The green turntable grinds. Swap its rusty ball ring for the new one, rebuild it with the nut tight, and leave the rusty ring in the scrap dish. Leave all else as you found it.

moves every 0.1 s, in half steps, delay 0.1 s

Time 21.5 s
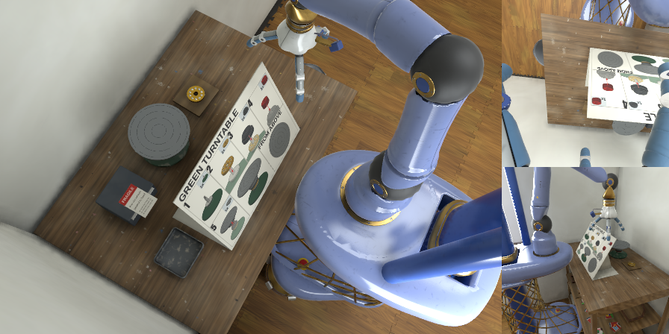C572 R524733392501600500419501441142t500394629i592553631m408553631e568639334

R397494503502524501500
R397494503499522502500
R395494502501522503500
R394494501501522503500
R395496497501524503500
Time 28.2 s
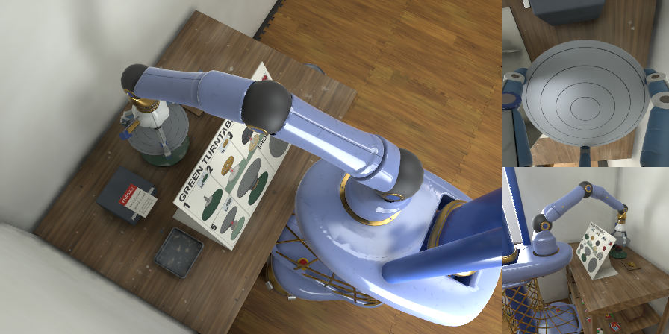C572 R443778366500600500460500592142t500411641i577545641m421545640e510680335

Ri449468507
hold
R500494500
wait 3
R505494507
R510492519500498500500
R518488539500496500500
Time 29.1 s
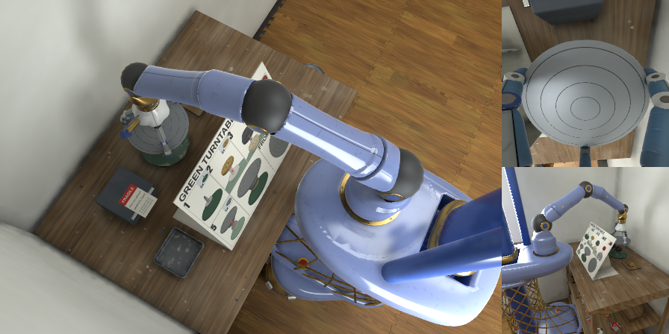C572 R444777368500600500459500591142t500411641i577545641m421545640e510679336

R525486556500496500500
R534486574500496500500t500540508i450468507
R540488587500494500500
R544492593
R545496596500496500500
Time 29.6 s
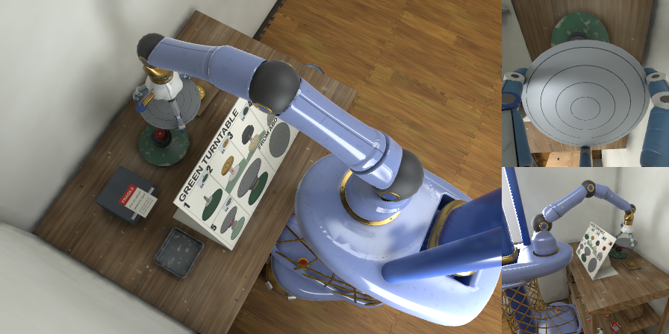C572 R453775389500600500455501589142t500411641i578545641m422545640e514679347

R543504595
R541510594502498501500
R540512591502498501500
R542512592
R540516591
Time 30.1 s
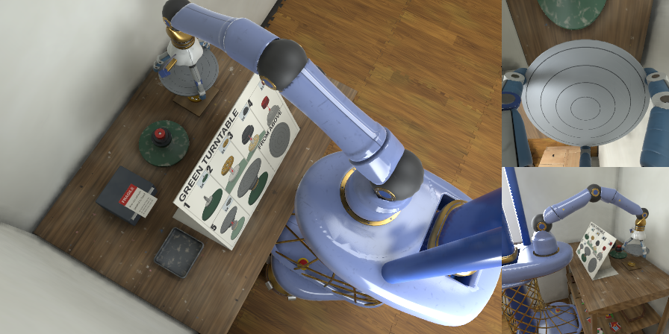C572 R465779415500600500453500588142t500411641i578545641m422545640e519686362

R540518591
R540518591500498500500
R539518586
R532526569
R523536551
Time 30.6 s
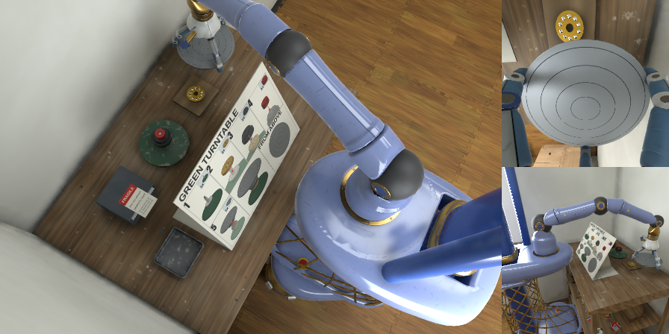C572 R474784436500600499452501588142t500411641i578545641m422545640e523699375

R512550529
R504560513
R501552503
R500538500
R498524499
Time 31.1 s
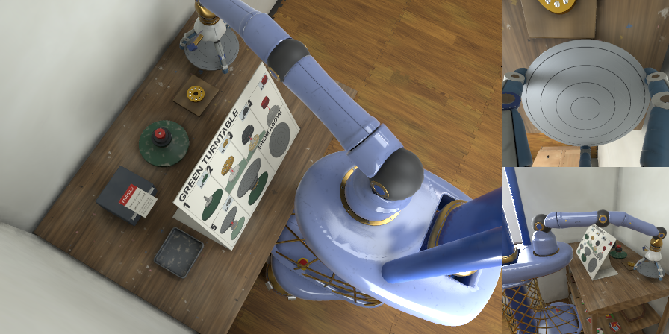C572 R477800442500600499452501588142t500411641i578545641m422545640e525716381

R500518500t500530508i462476509m540477510
R500508500t500510504i488492506m513492506
Rt500499500i500500501m499500500
Rt500499499i500500499m499501499
Rt500499499i500500499m499501499
Rt500499499i500500499m499501499
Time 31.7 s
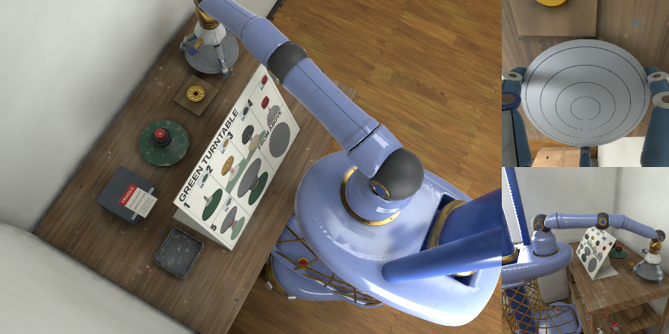C572 R476802442500600500452500588142t500408640i581546639m419547639e525718381

Rt500494496i504503497m495503497
Rt500486490i512507492m487508491
Rt500490492i513508491m488507492
Rt500495496i507504495m494503495
Ri499500500m501499500
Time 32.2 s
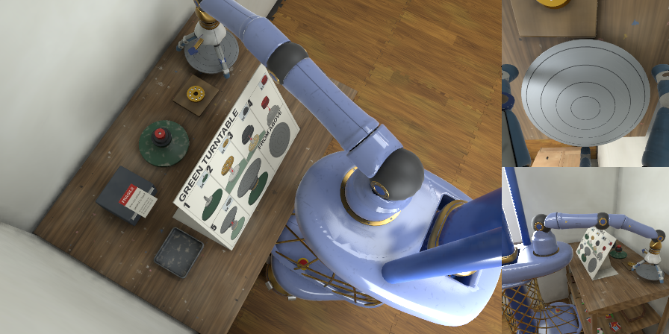C572 R476802442500600500452500588142t500396631i592553631m407554631e525718381

Ri497498502m503498502
hold
hold
R500488500
R500474500
R503454499
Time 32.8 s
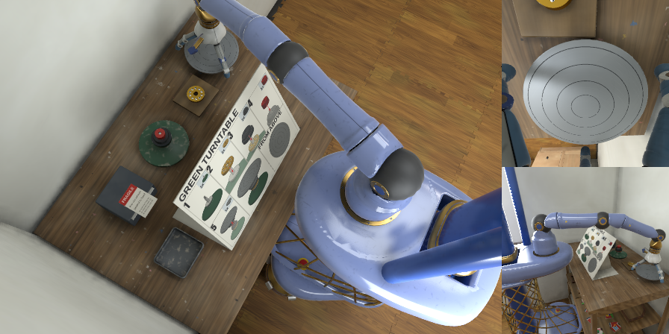C572 R476801442500600500452500588142t500397632i590552633m410552633e525717381

R501436498
R495430488500508500500
R488438476500520500500t500502502i497499502m502499501
R477460449500538500500t500508507i492496506m507496506
R468478427500556500500t500511509i489494508m510494508
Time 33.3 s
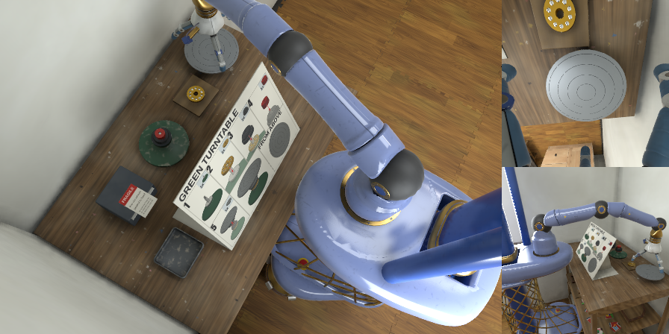C572 R474784436499600500467500594142t500399634i587551635m412551634e523699375

R462488413498566499500t500512509i491494508m510495508
R461492407498570499500t500512508i490494507m508495506
R458494404498572499500t500511507i490494507m510494507
R456494403498574499500t500510504i489494505m512493505
R459494406498572499500t500509502i490494503m512493504e466482426
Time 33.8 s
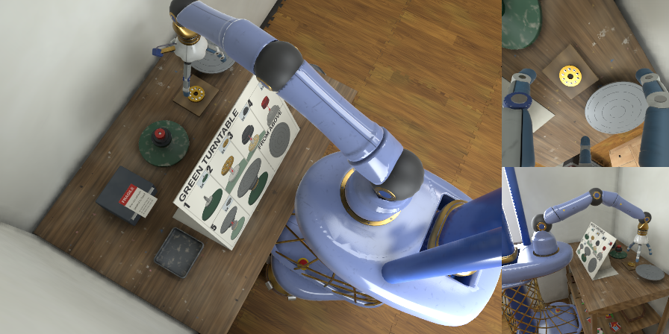C572 R463782411499600500533500595142t500417647i572542646m427542645e515687357

R459494406501572498500t500507500i491495501m510494501e467484424
R456494403501572498500i490494500m509495500e474488428
R457494405500572500500t500503500i490494500m510494500e477494432
R458496404498574499500t500506500i490494500m510494500
R459494406498570499500t500509500i490494500m511494500
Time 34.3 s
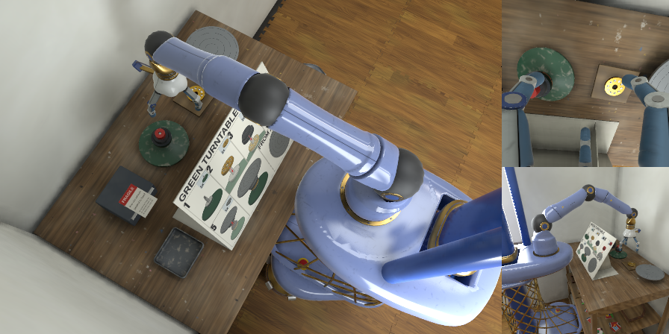C572 R451781385500600500586500552120t500427647i556532647m443533647e508684337

R462494413500566500500t500510500i490494500m510494500
R467494422500560500500t500509500i490494500m511494500
R477496445500542500500t500508500i490494500m511494500
R486496470500524500500t500508500i490494500m511494500
R494496486500512500500t500509500i490494500m510494500
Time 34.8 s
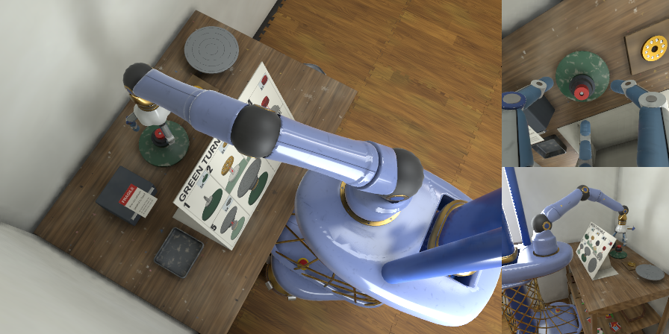C572 R443780367500600500600500508087t500441647i542524647m459524647e505685325

R497498494t500510500i489494500m510494500
R499500497500502500500t500510500i489494500m510494500
Rt500509500i494497500m504497500
Rt500511500i495497500m504497500
Rt500512500i497498500m503498500
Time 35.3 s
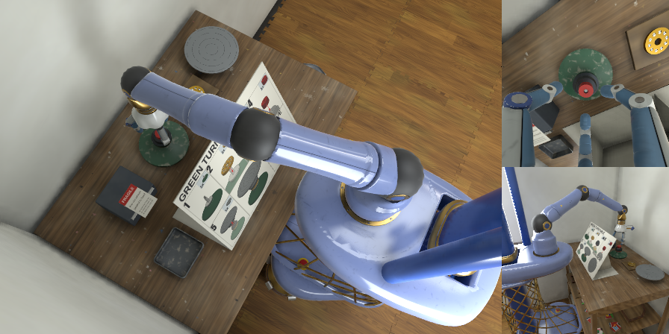C572 R443779366500600500600500505059t500456647i529517647m470517647e505685324

Rt500513500
Rt500505499i493496498m507496498
Rt500514495i480489492m520489492
Rt500504499i496498499m504498499
Rt500501501i506504502m495503502
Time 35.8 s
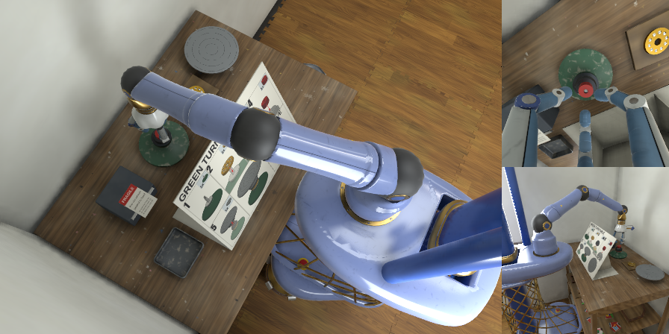C572 R443779366500600500600500505026t500473644i515509643m484509642e505685324

R501498503
Ri507504502m493504502
hold
hold
R500508500
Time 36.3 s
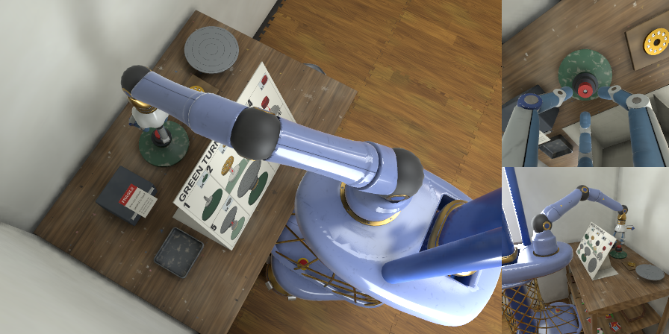C572 R443779366500600500600500505045t500469647i526515647m473515646e505685324

R501518498
R502530501
R502536501
R500532500
R501520498
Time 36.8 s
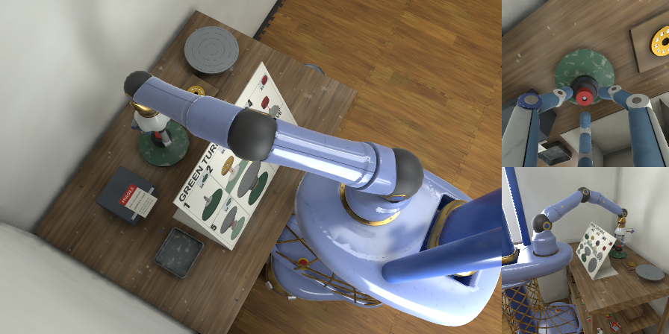C572 R443787367500600500600500505045t500469647i526515647m473515646e504689325

R501510498
hold
hold
Rt500503500i498499500m502499500
Rt500508500i493496500m507496500
Rt500512500i490494500m510494500
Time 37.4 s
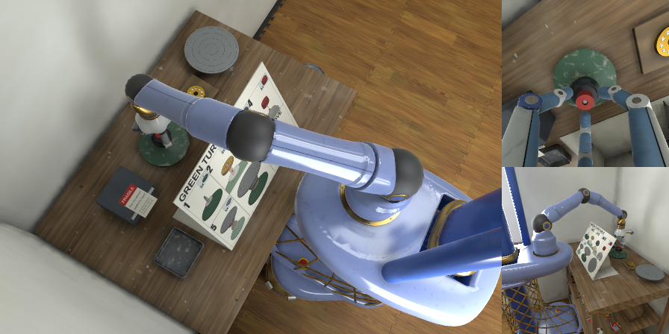C572 R443788366500600500600500505040t500472647i524514647m475514646e504689325

Rt500511500i490494500m510494500
Rt500504498i495497498m505497498
Rt500509495i489494494m510494494
Rt500514492i483490489m517491490
Rt500515493i482489489m517490490
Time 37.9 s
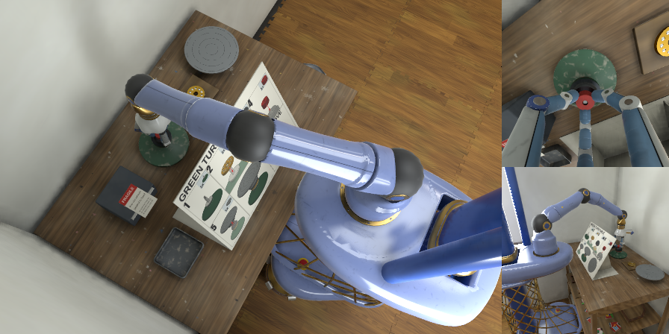C572 R443788366500600500600500505022t500481645i516509645m484509645e503689325

Ri483490490
Rt500512495i486491493m513493493
R502496501499498502500t500509496i489493494m511494495
R502496501499490502500
R500496500500480500500i489493494
R500496500501468498500t500510496
R499496502500458500500t500511496i489491494m513495494
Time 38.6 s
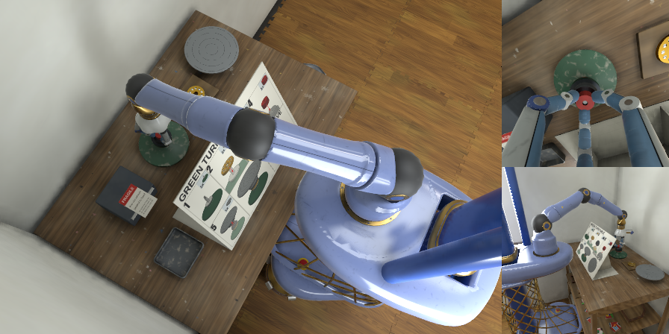C572 R443788366500600500598500519022t500481646i515511645m482508646e504689326

R502496501500448500500t500512494i488488492m516495492
R502498501500442500500t500514493i488486491m519495490
R502498501500434500500t500515493i488484491m521496490
R502496501500428500500i489482490m522498490
R503496499500414500500i490481491m522500490
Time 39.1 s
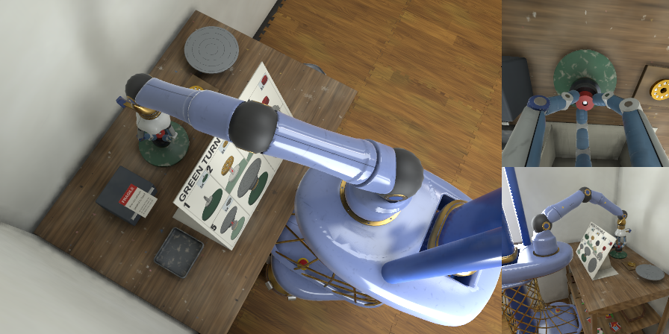C572 R443788366500600500572500569022t500481646i512514645m480503645e505687329

R503496499500402500500i492480491m523502490
R503496499500398500500
R500496500500400500500i487482490m521499491
R499496502500400500500i482485489m517497492
R496496503500398500500
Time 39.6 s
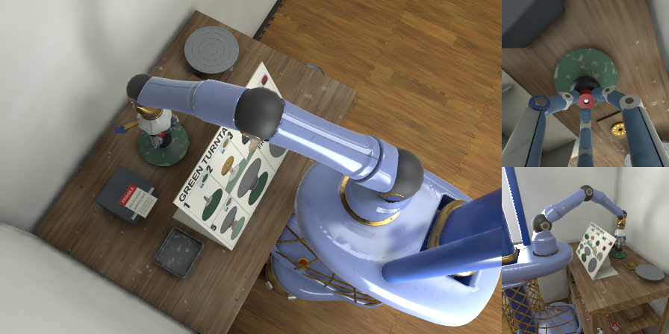C572 R444788366500600500486500599022t500481646i520508646m486509645e507685335

R497498501498400499500
R497498501500400500500
R496496498500398500500
R497496496500400500500
R499498497500400500500t500513493i480487488m516495492
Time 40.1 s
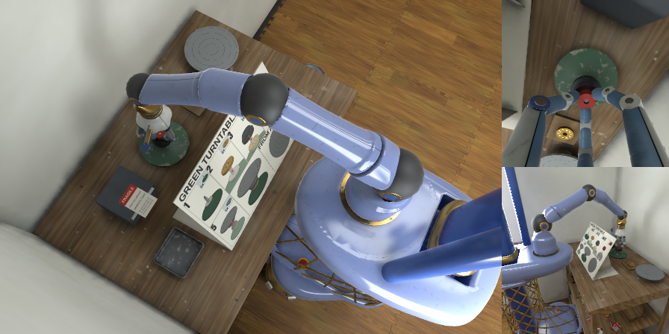C572 R444788367500600500411500545022t500482646i520508646m485509645e510684342

R499498497500400500500
R499498497498400499500
R499498497498400499500
R502498496500400500500
R502498496500400500500
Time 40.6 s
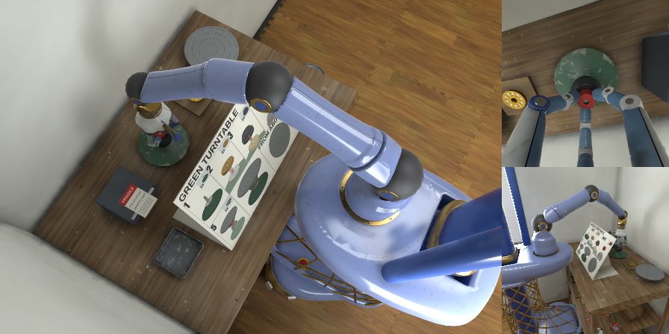C572 R443788367500600500412500453022t500482645i519509646m485509645e512685349

R502498496500398500500
R504498497500400500500
R504498497501398498500
R504498497501400498500
R505498498500400500500
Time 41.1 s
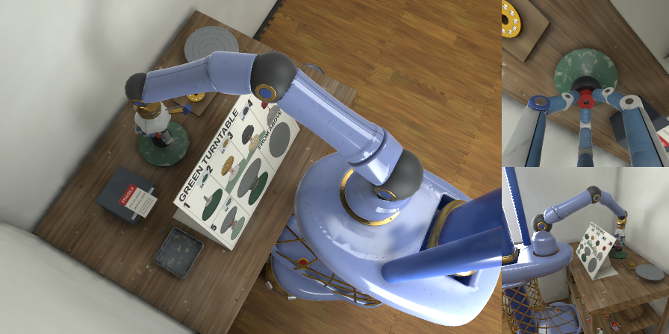C572 R443788366500600501488501401022t500482645i519509646m485509645e514687355

R504498500500400500500
R504498500500400500500
R504498502500404500500t500510496i485490492m513496494
R504498502500424500500t500503499i495496498m505499498
R504498502501446498500t500499500i501500500m499500500
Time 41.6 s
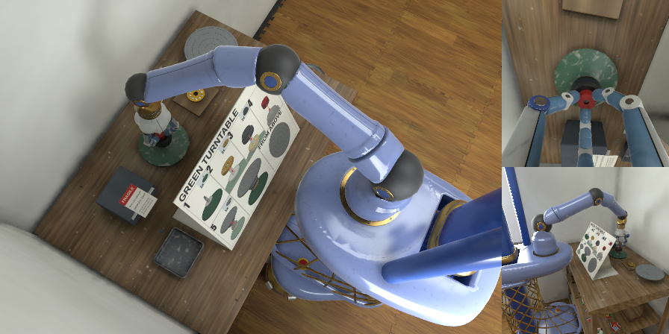C572 R443788366499600500569500428023t500481646i518510646m484509646e516689360

R504498502501472498500t500499500m499501500
Rt500498500i502500500m500502500
Ri502501500m500502500
Rt500498499m500502499
R502500501500504500500
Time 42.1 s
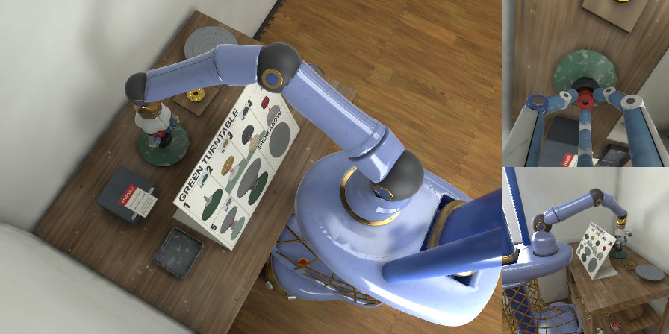C572 R443788367500600500578500437029t500478646i521511646m481511646e516689361

R502500501500520500500
R500500500500540500500
R500500500499568502500
R500500500500590500500m501499500
R500498500500600500500
